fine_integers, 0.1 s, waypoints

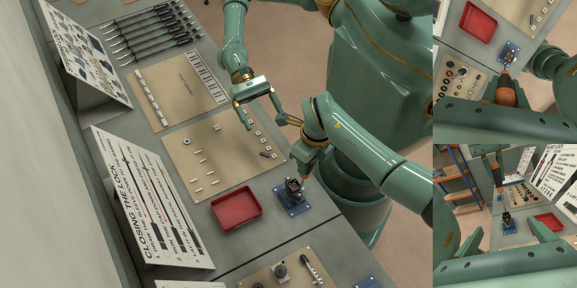R 387 -82 996, 2 94 -35, 100 -1 1, 95. L 386 118 1036, 0 -1 -100, -95 -30 0, 29. Base. Camera 793 515 1919, -22 -52 -82, -89 45 -5
38686,-8175,99629,-14728,-14663,-10373,9542,38599,11839,103551,25311,-18507,161,2884,0,0,0

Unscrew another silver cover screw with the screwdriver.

38651,-8185,99675,-14665,-14638,-10380,9542,38532,11860,103522,17120,-26333,68,0,31,-9,6
